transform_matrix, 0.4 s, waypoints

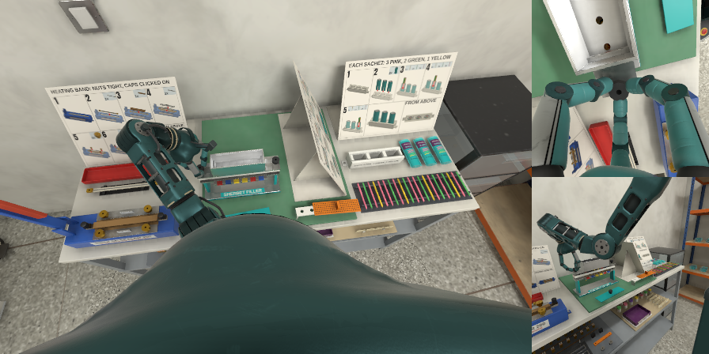R 500 157 162, -5 -16 -99, -72 69 -8, 17, tips 0 -19 150, 14 8 150, -13 8 149. Base. Head -7 62. Camera 93 -7 824, 47 -6 -88, -12 -99 0
matrix: -0.692 -0.720 -0.052 0.500 -0.706 0.690 -0.162 0.157 0.152 -0.075 -0.985 0.162; gripper: 0.017; thumb: 0.000 -0.019 0.150; index: 0.014 0.008 0.150; middle: -0.013 0.008 0.149
base: 0.000 0.000 0.000
head: -0.121 1.082

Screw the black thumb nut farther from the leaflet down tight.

matrix: -0.440 -0.898 0.005 0.501 -0.885 0.433 -0.168 0.156 0.149 -0.078 -0.986 0.163; gripper: 0.022; thumb: 0.000 -0.022 0.150; index: 0.016 0.009 0.150; middle: -0.015 0.009 0.149
head: -0.118 1.081
